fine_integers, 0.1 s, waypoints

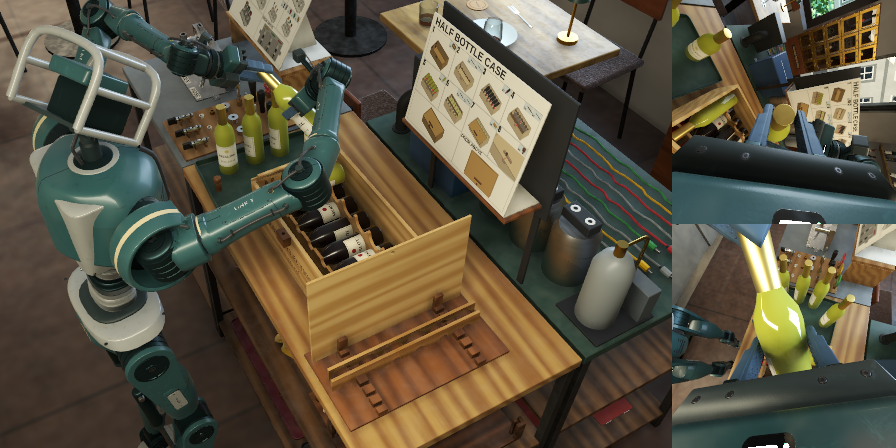R 534 24 412, -8 66 -75, 93 31 17, 57. L 495 99 481, 88 -16 -45, 30 -55 78, 31. Base. Camera -239 -1199 1483, 41 56 -72, 81 -59 0
53377,2389,41171,-14365,-21314,-7290,5740,49474,9854,48082,20372,9584,11341,3103,0,0,0

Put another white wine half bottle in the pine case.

53304,2384,41289,-14374,-21421,-7343,4735,49404,9902,48094,20214,9567,11371,4017,2,-16,10
